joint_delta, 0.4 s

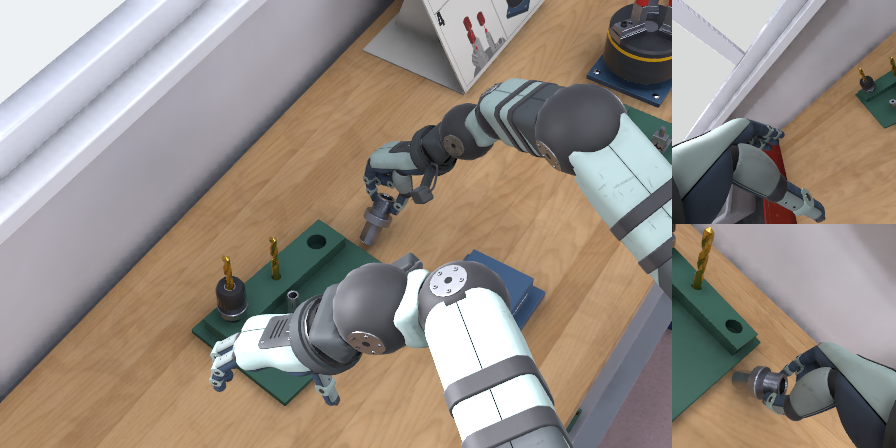R joints 121 22 -36 80 -33 0 3, 562 -491 59, 4 12 -99, 95 -33 0, 11, tips 13 24 104, 12 58 105, 5 38 53, -8 36 47. L joints 152 -1 58 84 60 -28 -4, 509 -18 347, 0 0 -100, -100 0 0, 81, tips 13 10 103, 18 -89 104, 3 -89 105, -11 -90 102. Torso joints 730. Base. Camera 258 470 1229, 23 -59 -77, -94 -35 -1

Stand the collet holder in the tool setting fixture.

R499362486565620527519489t501513496i502487497m500500500r500500500 L501500501501500500501500 B500500500
